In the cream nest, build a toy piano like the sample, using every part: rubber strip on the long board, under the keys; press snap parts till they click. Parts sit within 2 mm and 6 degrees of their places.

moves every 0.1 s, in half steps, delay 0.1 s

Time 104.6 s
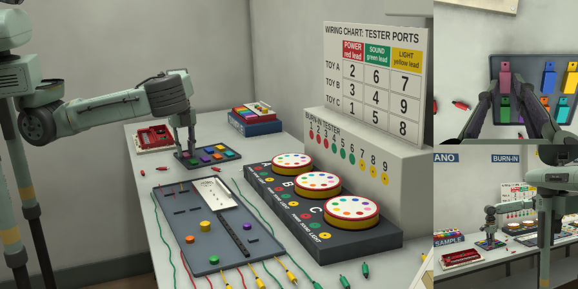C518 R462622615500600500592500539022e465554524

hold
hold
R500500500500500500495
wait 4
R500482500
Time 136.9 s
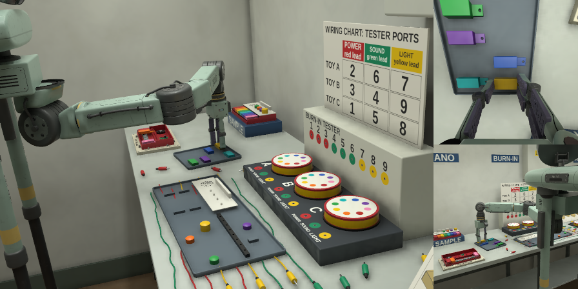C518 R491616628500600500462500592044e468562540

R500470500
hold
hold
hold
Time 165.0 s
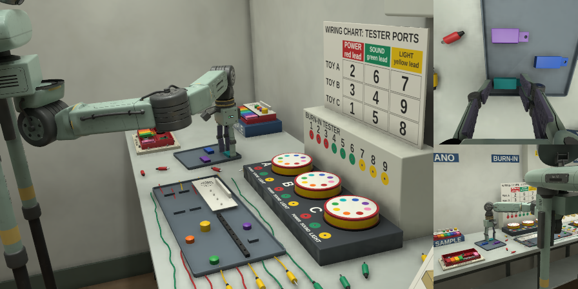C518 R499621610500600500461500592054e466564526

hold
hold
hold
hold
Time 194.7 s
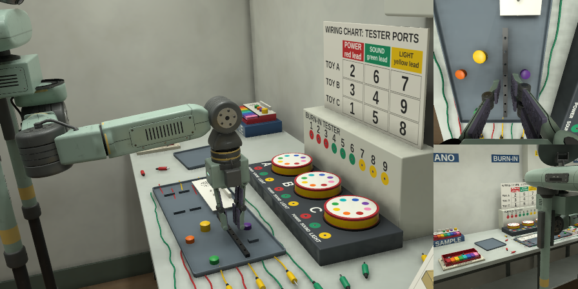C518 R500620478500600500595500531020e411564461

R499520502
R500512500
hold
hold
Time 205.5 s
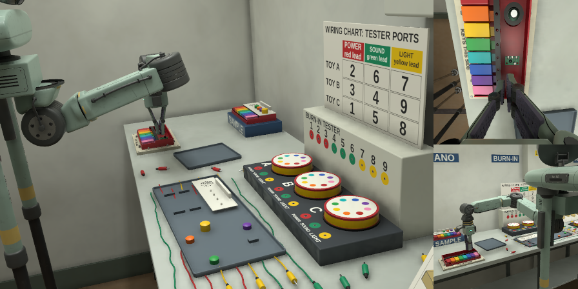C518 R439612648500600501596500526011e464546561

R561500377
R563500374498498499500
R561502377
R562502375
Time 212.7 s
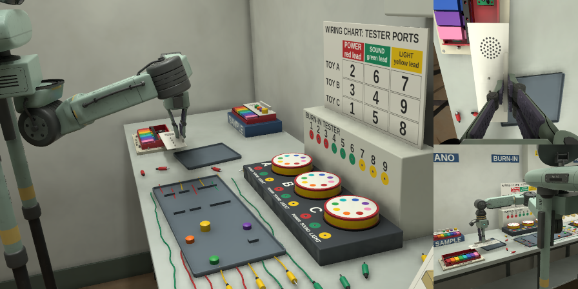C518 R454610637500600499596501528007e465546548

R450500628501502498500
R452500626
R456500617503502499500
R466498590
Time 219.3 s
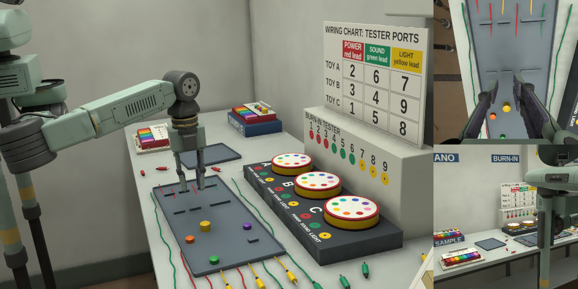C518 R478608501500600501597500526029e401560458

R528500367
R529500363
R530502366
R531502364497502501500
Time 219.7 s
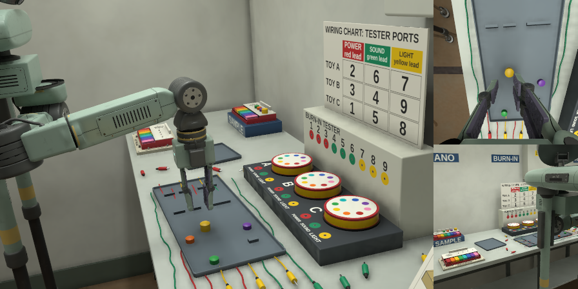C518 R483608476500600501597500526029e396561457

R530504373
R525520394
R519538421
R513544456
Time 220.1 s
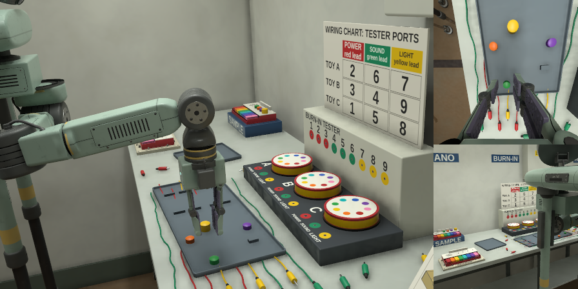C518 R488613453499600501597501525029e399563458

R508534481
R504520498
hold
R502500501
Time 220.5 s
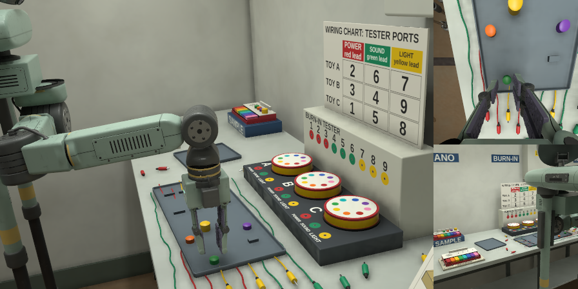C518 R489616452500600500597500525029e399565457

hold
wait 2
R503510499e500514500
R504520498
R504526498
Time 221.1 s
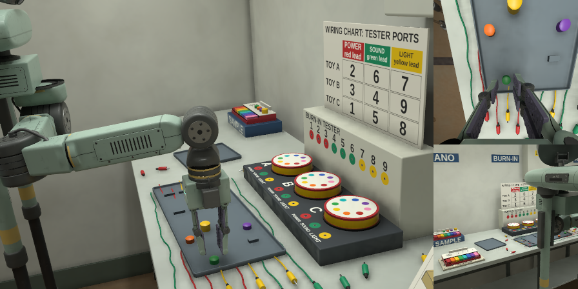C518 R489618452500600500597500525029e400567457

R501526498
R500518500
R500512500
hold
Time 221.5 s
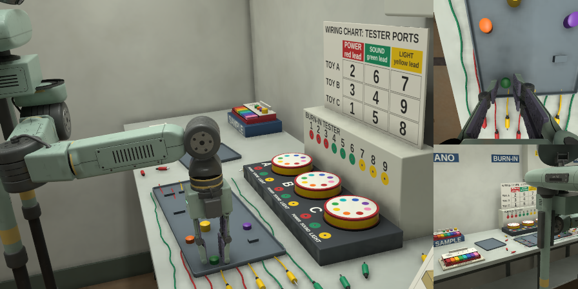C518 R490622451500600500597500525029e400569457

hold
R500500500500500500481
hold
hold
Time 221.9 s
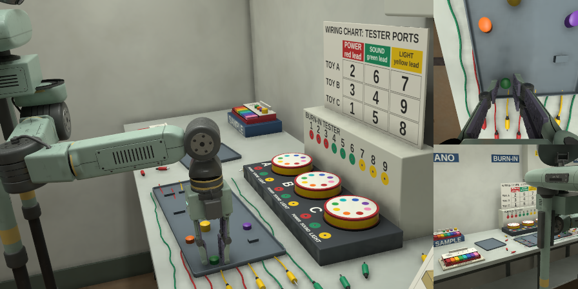C518 R490622451500600500597500525019e400569457

hold
hold
hold
hold
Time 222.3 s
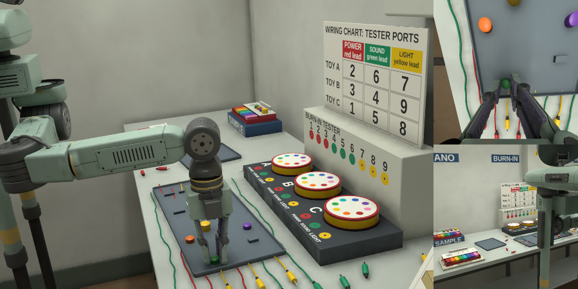C518 R490622451500600500597500525018e400569457

hold
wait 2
R500484500
R500468500
R500454500
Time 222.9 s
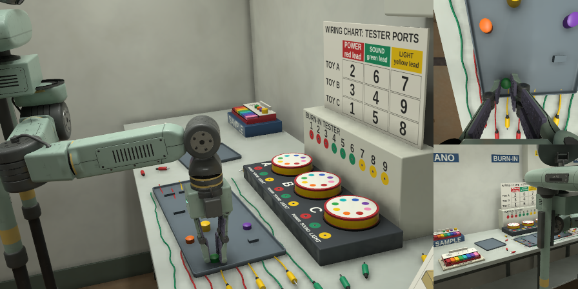C518 R490619451500600500597500525018e400567457

R500454500
R500470500
R500490500
hold
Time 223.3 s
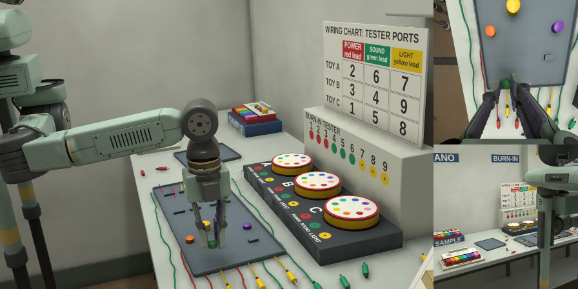C518 R490613451500600500597500525018e400564458

hold
R498488506
R495478518
R488476550
R480484580
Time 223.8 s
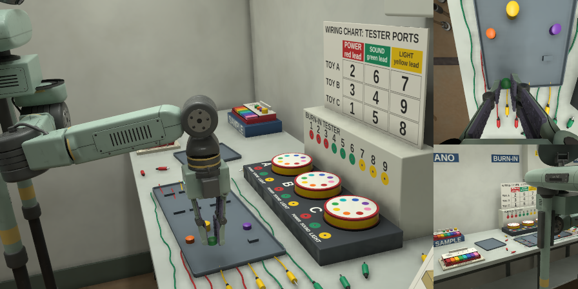C518 R489610454500600500597500525018e399563458

R472494606
R467498622
R464500633
R466500634
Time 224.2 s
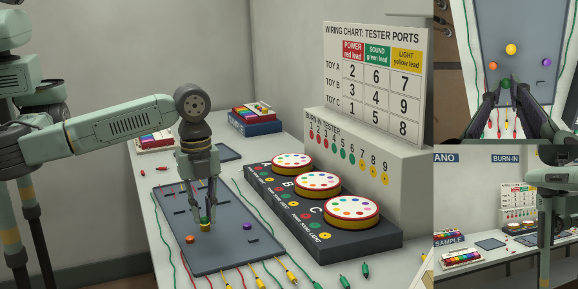C518 R482609480500600499597500525018e396562457

R468500635
R465500635
R465500635e533498508
R467500636e547496512
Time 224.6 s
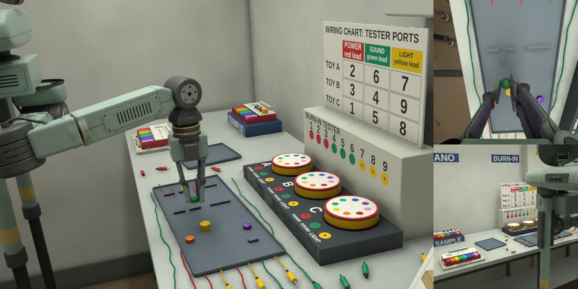C518 R475609507500600499597500525018e400561458

R466500634e558496517
R466500634e568488524
R465502635
R467500632
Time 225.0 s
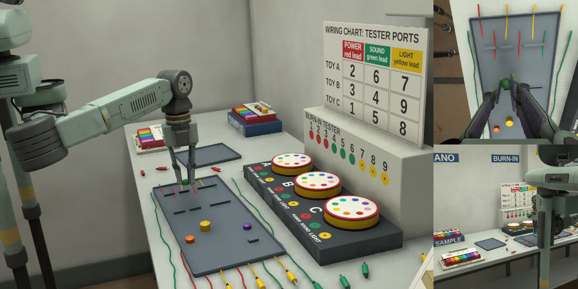C518 R469609531500600499597500525018e414558463

R467500632
R467500632
R467500636
R467500632
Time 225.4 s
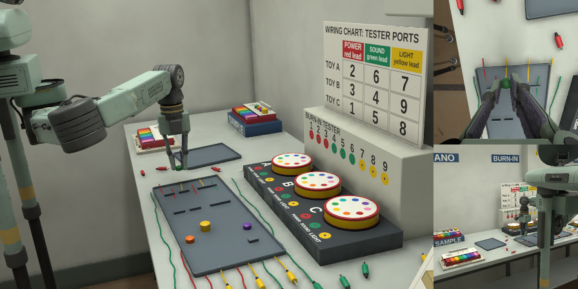C518 R461609562500600499597500525018e434552476

R467500632
R465500635
R467500636
R467500632
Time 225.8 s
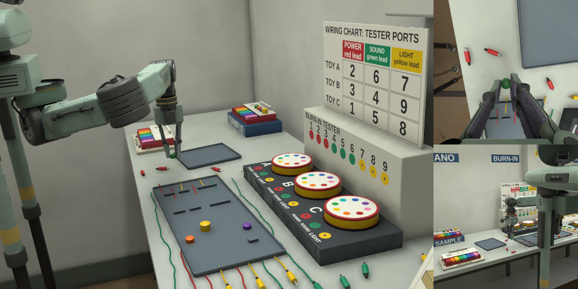C518 R454609589500600499597501525018e453547499

R468498635
R468498635
R469500633
R467500636
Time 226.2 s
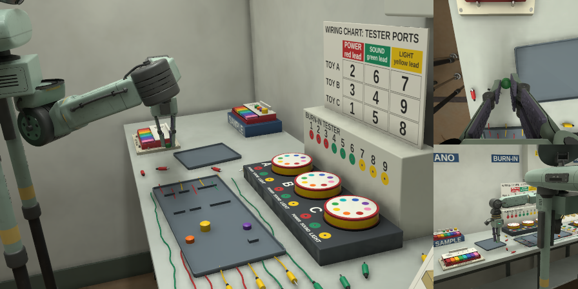C518 R446609617499600499597501525018e463544529

R467500632
R467500632
R469500633
R468498635
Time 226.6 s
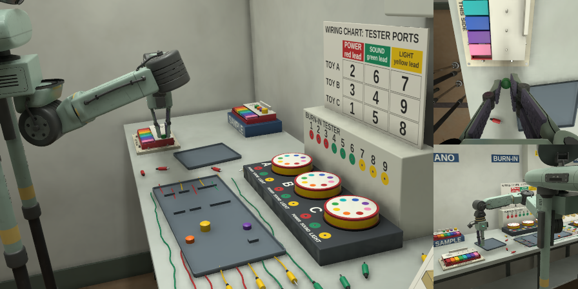C518 R440609641499600499597501525018e464543558

R470500627
R472500618
R479500592
R487500563
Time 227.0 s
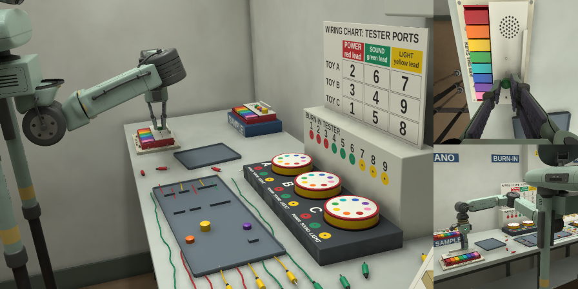C518 R433609666499600499597501525018e457545581

R495506533
R501510510
R503508502
hold
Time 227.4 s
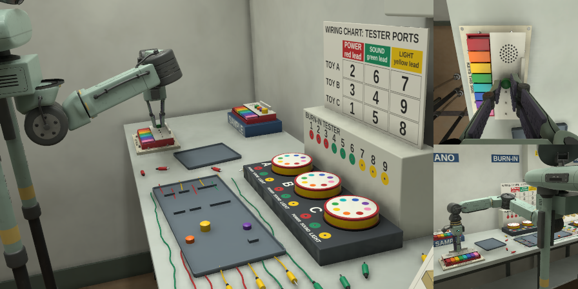C518 R432610672500600500597500525018e456546585

hold
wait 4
R498504499
R497506498
R499508497
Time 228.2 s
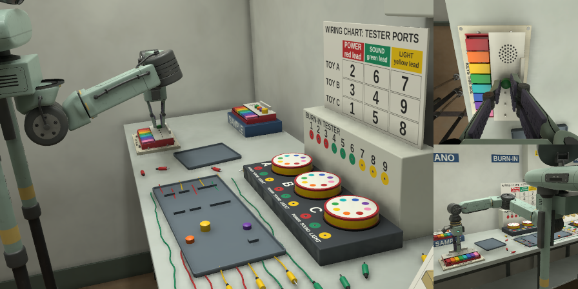C518 R432611672500600500597500525018e456547585

R501508498
R500512500
R500514500
R500512500
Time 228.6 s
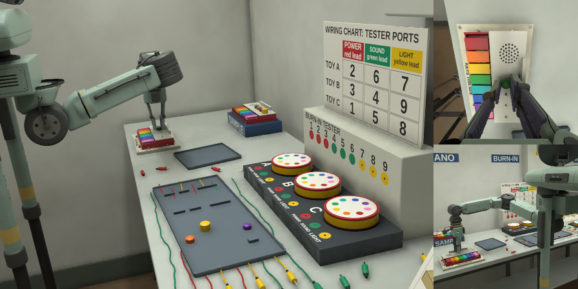C518 R432613672500600500597500525018e456548585

R500510500
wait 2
R503506499
R503502499
hold
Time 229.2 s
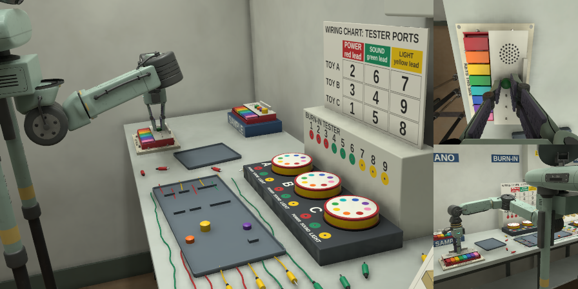C518 R432613672499600500597501525018e456548585

hold
R500502500501500498514
R500502500501500498507
hold
hold
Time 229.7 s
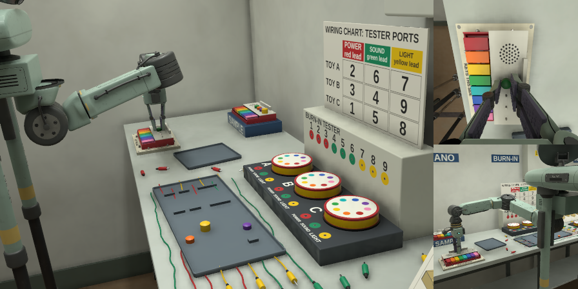C518 R432613672500600500597500525024e457548584

hold
hold
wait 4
R500488500
R500476500
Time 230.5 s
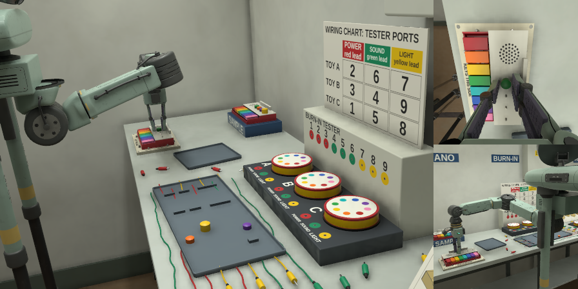C518 R432613672500600500597500525025e456547584

R499470497
R500476493500500500504
R506488473500504500500
R512496446500508500500
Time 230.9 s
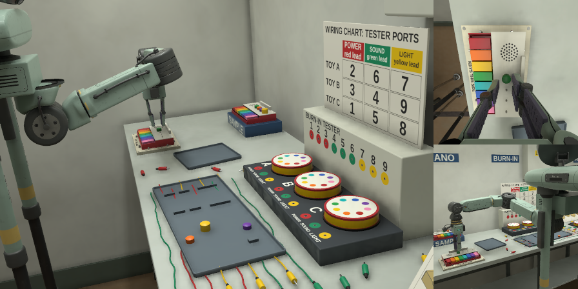C518 R433608668500600500597500524029e457545582

R520500410500514500500
R525500384499518502500e533492390
R530500369499520502500
R530500366499520502500
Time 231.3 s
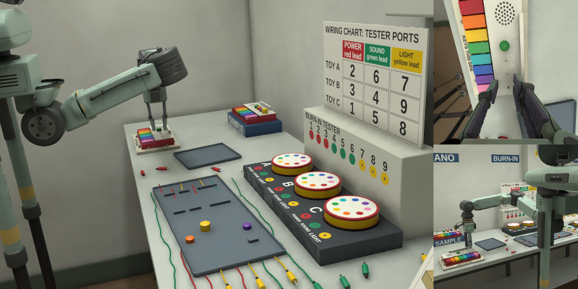C518 R438608644500600501599500511029e463543560

R529500363497520501500
R529500363497520501500
R530500361497520501500
R530500361497522501500
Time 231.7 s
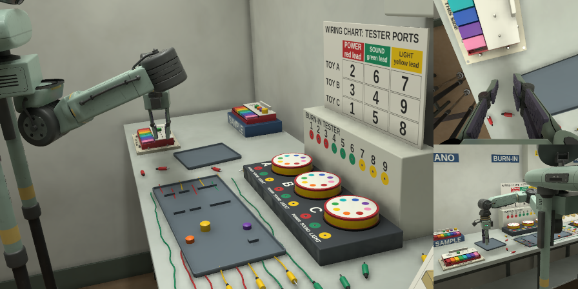C518 R443608619500600501600500499029e462540530

R531500364497522501500
R531500364499520502500
R530500361499520502500
R530502361497520501500e421522366
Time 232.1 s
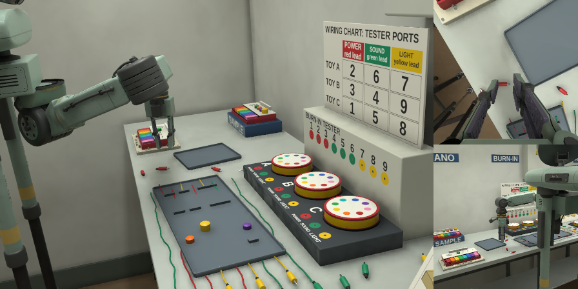C518 R450608587500600501598500482029e451542500

R531500360497522501500
R531500364497522501500
R531500360497522501500
R530500366500520500500
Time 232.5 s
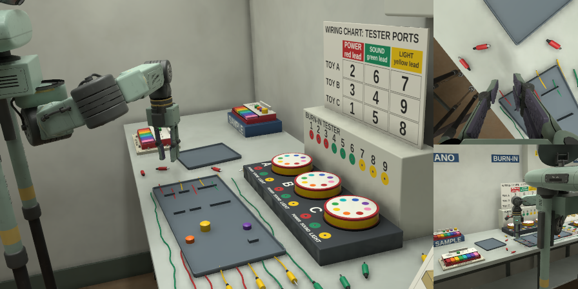C518 R456608563500600500595500469029e431547475

R531500364500520500500
R532500362497520501500
R531500360497520501500
R530500361498520499500
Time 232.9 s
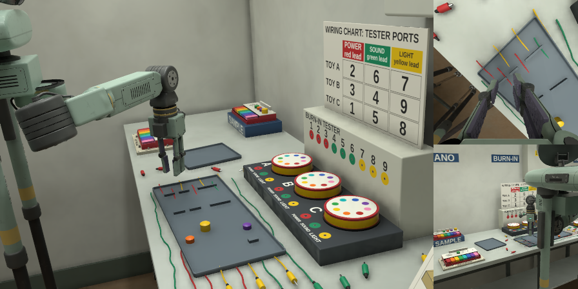C518 R462608534500600501589501455029e408552462

R531500364498522499500
R531500360497522501500
R531502364497520501500
R531502364498520499500
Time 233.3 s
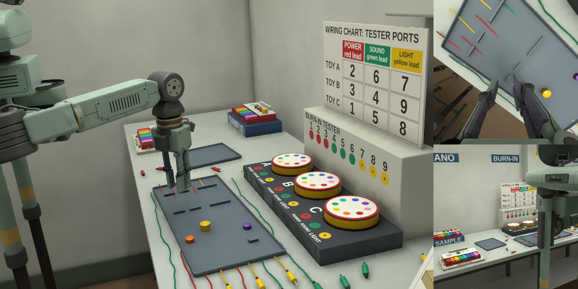C518 R469608503500600501581501441029e392555457

R532500362498520499500
R529504370497520501500
R525522391497518501500
R520538417498512499500
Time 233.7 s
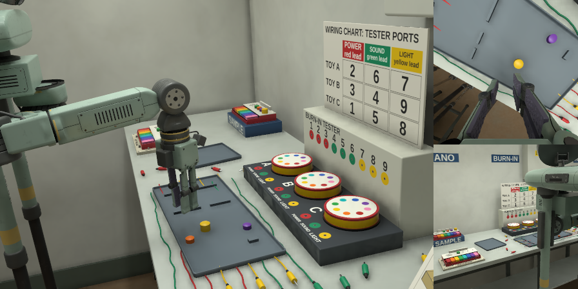C518 R474609480500600501573501431029e387557456

R512542453498506499500
R507536478
R505520496498502499500
hold
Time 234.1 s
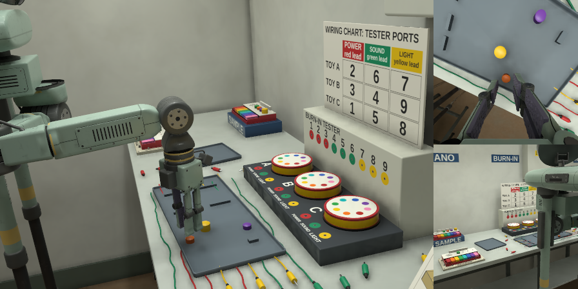C518 R475616473500600500571500429029e387561456

hold
hold
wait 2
R500510500500504500500
R500520500500508500500
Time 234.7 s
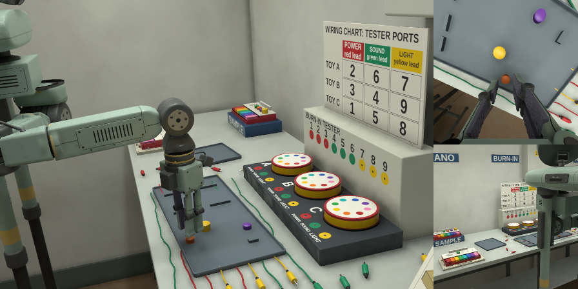C518 R475617474500600500570500429029e387561456

R500526500
R500524500
R500518500
R500512500
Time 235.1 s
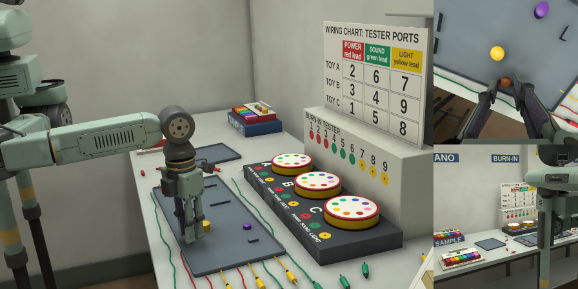C518 R475622474500600500568500427029e387563455

hold
hold
R500500500500502500481
hold
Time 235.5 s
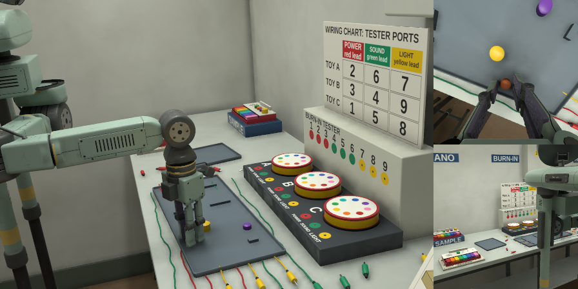C518 R475623474500600500568500426029e387564455

R500500500500500500500
hold
hold
hold
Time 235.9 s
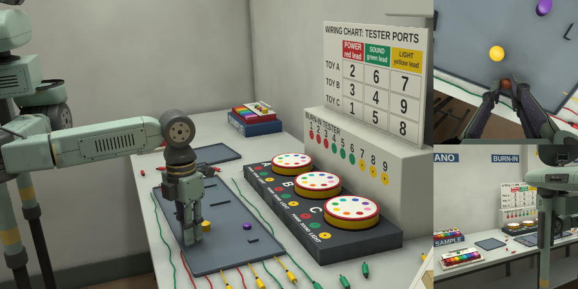C518 R475623474500600500568500426018e387564455

hold
hold
hold
hold
R500484500
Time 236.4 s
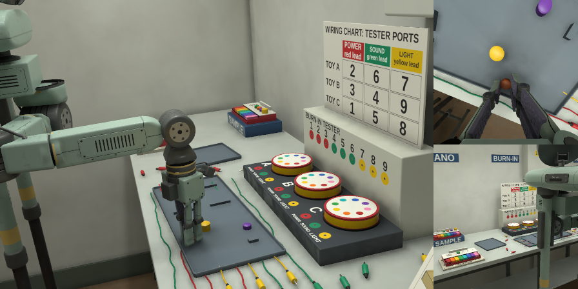C518 R475623474500600500568500426018e387564455

R500466500
R500454500
R500456500
R500470500
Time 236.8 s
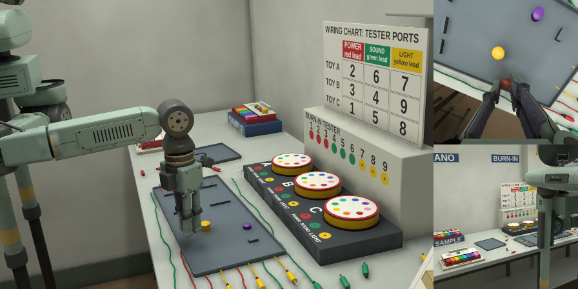C518 R475615474500600500567500426018e387560456

hold
hold
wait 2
R498490506
R497480519500496500500
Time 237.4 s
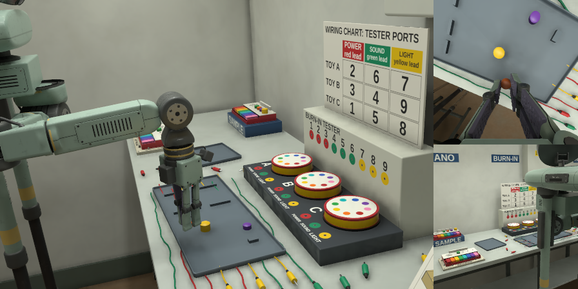C518 R475613474500600500567500426018e387559456

R489478548500492500500e502492501
R484486578500488500500e504496501
R478494605500482500500e513498502
R475498620500480500500
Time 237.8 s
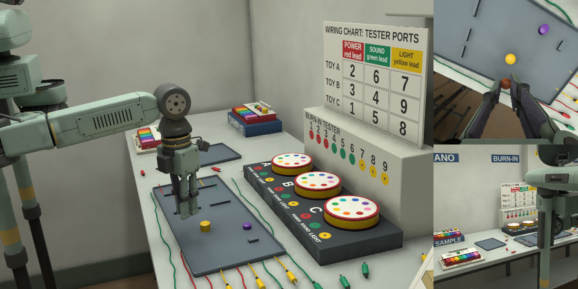C518 R472609489501600500574499432018e388557456

R472500628502480501500
R472500633502478501500
R472500633502478501500
R473500631502478501500
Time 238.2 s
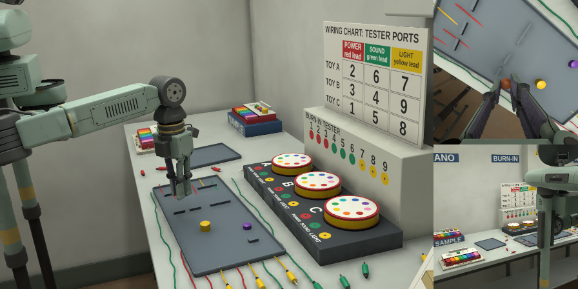C518 R466609515501600499583499444018e397555458

R472500633502478501500
R472500635502478501500
R472500635502478501500
R473500631502478501500
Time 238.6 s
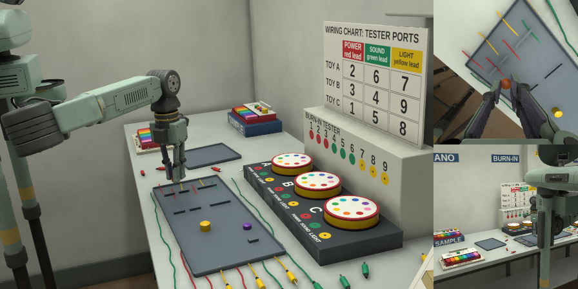C518 R461609539500600499590499456018e415551465

R473500631502478501500
R472500633502478501500
R472500635503478499500
R473500631503480499500
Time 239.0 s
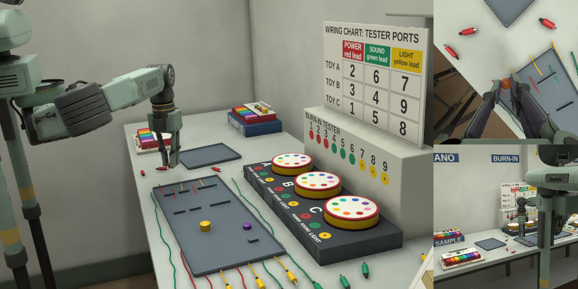C518 R454609570500600499596500473018e438546482

R474500629502480501500
R473500634502478501500e589492627
R473500631503478499500e575496629
R472498633503478499500e563496636
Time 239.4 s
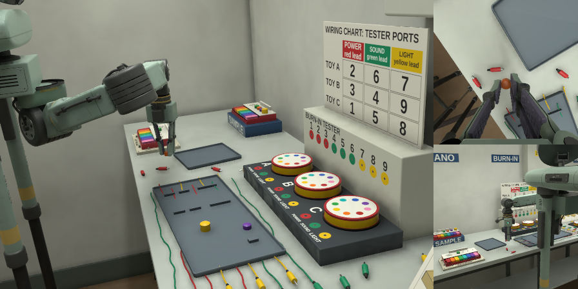C518 R449609593500600499599500486018e456543507

R473498631503480499500
R473500631503480499500
R474500632503478499500
R474500632501478498500
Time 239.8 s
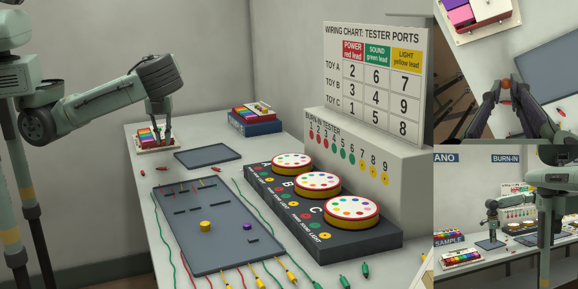C518 R442609624500600500600500503018e464543536

R474500632500478500500
R473500634503478499500
R475500628503480499500
R477500617503482499500
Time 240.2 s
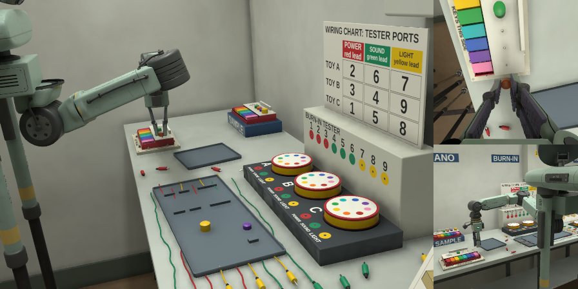C518 R437609648500600499599501516018e463544565

R483500587503486499500
R490500558503490499500
R498504528
R502510511
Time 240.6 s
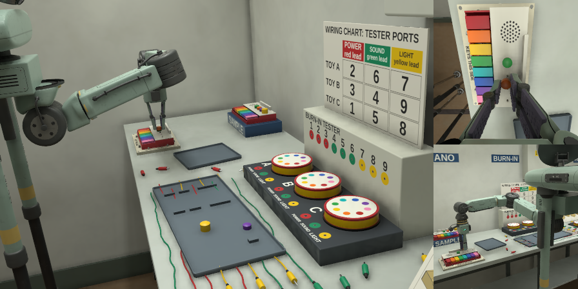C518 R433610664500600500597500526018e459546578

hold
hold
R500500500
hold
hold
